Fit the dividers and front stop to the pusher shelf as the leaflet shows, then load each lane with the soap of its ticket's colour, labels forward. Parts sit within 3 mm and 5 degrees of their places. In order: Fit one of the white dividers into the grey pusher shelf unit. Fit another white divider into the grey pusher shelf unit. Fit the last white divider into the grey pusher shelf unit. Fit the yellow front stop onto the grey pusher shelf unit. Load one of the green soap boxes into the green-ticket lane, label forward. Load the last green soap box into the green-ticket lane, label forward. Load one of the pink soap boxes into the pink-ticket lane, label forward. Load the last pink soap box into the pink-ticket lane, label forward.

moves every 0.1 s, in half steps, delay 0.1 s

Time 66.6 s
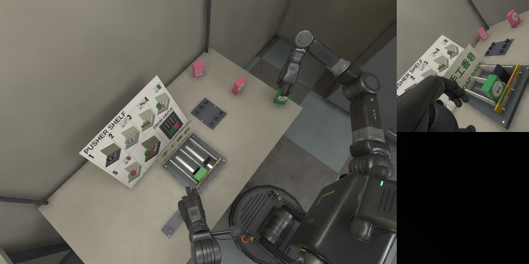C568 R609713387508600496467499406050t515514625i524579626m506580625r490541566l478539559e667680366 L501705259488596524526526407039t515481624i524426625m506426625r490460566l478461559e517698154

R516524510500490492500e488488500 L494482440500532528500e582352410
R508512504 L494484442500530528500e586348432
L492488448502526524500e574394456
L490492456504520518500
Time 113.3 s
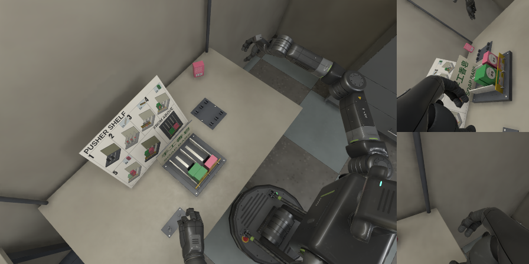C568 R562709433453588501501499600050t515514624i524579625m506579625r490540566l478539560e653680369 L498701241470590531491530405039t515481624i524426625m506426625r490460566l479461560e540668134

B518459562
B520454569
B520454569
B518458563
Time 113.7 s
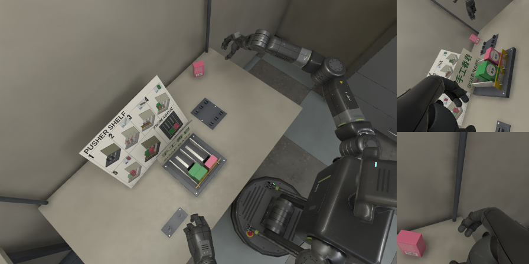C568 R535709437453588493484500599050t515514624i524579625m506579625r490540566l478539560e635680388 L504701237465590526507530405039t515481624i524426625m506426625r490460566l479461560e563668137

B515465553
B511476537
B506487520
hold
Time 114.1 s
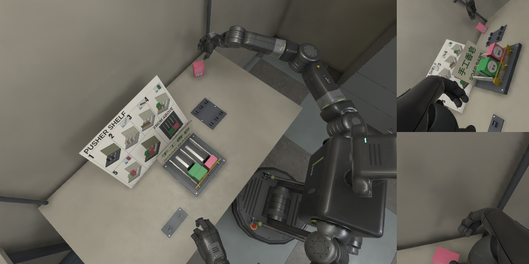C568 R509710436455588485469500595050t515514624i524579625m506579625r490540566l478539560e615680402 L509701233462590520521529407039t515481624i524426625m506426625r490460566l479461560e583668144

hold
hold
hold
hold
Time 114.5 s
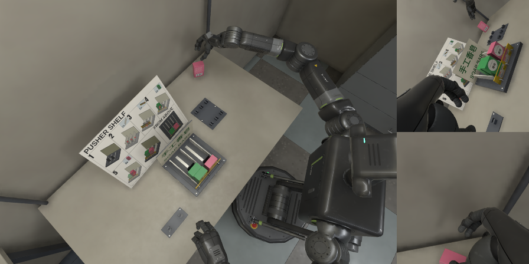C568 R507709435455588485468499595050t515514624i524579625m506579625r490540566l478539560e614680403 L509701232462590520522530407039t515481624i524426625m506426625r490460566l479461560e584668144

hold
hold
hold
R500514494
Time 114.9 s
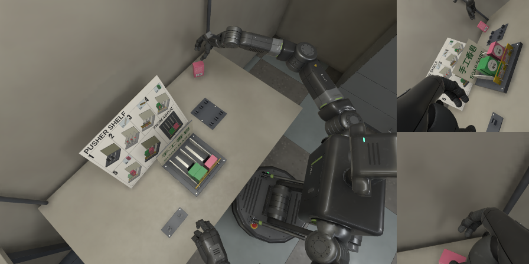C568 R507709435455588485468500595050t515514624i524579625m506579625r490540566l478539560e614680403 L509701232462590520522530407039t515481624i524426625m506426625r490460566l479461560e584668144

R498530490
R498542490
R498536494500500500500
R500522498
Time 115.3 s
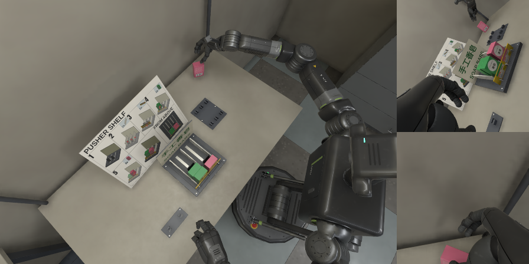C568 R507714434455588485468500595050t515514624i524579625m506579625r490540566l478539560e614682403 L509701232462590520522530407039t515481624i524426625m506426625r490460566l479461560e584668144

R502508498
hold
hold
hold
